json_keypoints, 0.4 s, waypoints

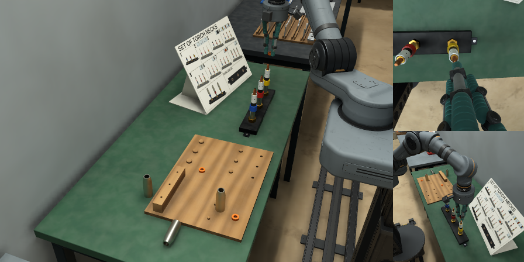R 426 -503 223, 0 0 -100, 67 -74 0, 20. Base. Camera 167 1009 892, 29 -76 -58, -93 -36 0
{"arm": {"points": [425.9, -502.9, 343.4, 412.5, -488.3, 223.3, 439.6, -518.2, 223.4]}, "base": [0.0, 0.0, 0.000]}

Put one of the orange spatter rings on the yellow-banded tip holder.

{"arm": {"points": [427.9, -498.7, 319.5, 421.4, -492.2, 199.4, 434.8, -507.0, 199.6]}}
